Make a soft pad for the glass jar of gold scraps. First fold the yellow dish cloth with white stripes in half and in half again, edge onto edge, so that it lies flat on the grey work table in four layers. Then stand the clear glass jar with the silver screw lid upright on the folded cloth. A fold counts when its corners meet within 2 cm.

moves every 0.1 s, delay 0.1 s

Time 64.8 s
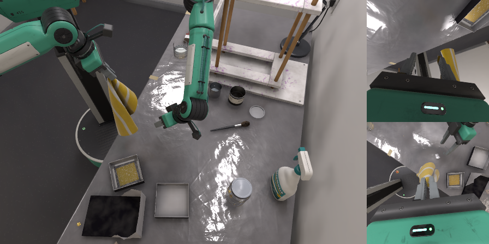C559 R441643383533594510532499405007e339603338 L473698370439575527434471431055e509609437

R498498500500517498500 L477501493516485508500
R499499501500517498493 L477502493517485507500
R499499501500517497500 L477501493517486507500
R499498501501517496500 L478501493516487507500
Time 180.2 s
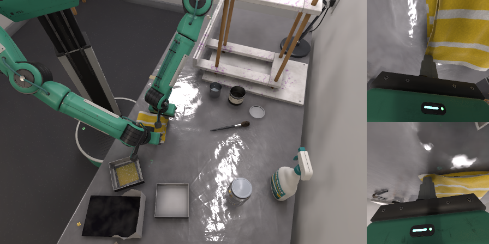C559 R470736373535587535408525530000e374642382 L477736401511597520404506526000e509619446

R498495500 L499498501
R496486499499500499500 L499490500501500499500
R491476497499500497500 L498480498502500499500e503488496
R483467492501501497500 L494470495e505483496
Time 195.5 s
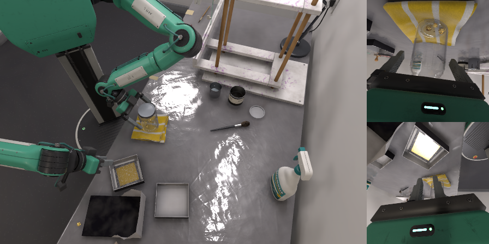C559 R428703334540585533414522547024e315657338 L455716390569565470540500592109e498638417

L472468513e475470471
L473465512e468459468
L475466511e468457471
L479470510500499499500e471459477
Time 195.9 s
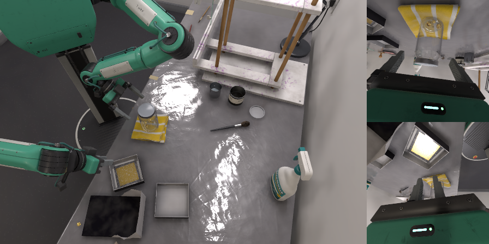C559 R428703334540585534414522547024e315657338 L444702395569565469540500592109e487623405

L488482507e482474487
L496493503e495489496
Le502500501
hold
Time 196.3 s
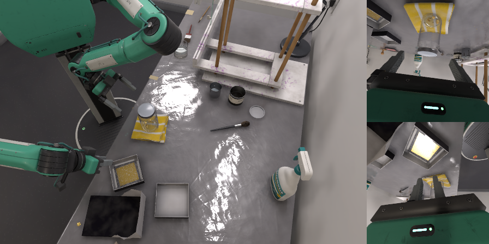C559 R428703334540585534414522547024e315656338 L439696397570565470540500592109e482617402

hold
hold
hold
L500500501
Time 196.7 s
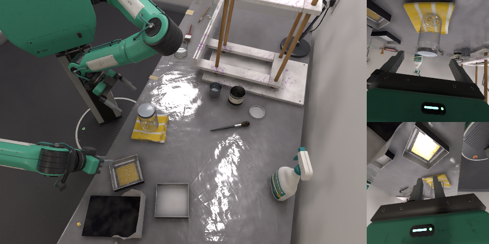C559 R428703334540585533414522547024e315657338 L439696397570565470540500592109e482618402

L500501500
hold
L500500501
hold
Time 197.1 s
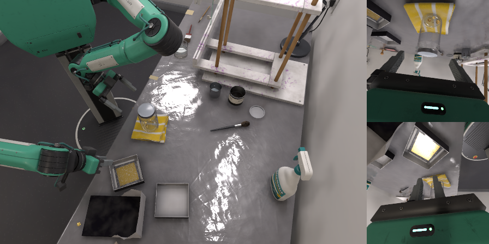C559 R428703333540585533414522547024e315657338 L440697397570565470540500592109e482618402

hold
hold
hold
hold
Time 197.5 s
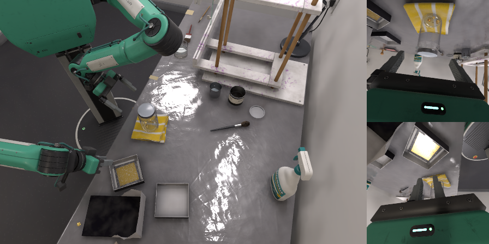C559 R428703334540585533414522547024e315657338 L440697397570565470540500592109e482618402

hold
hold
hold
hold
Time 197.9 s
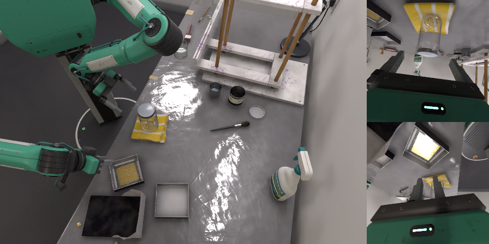C559 R428703334540585533414522547024e315657338 L440697397570565470540500592109e482618402

done
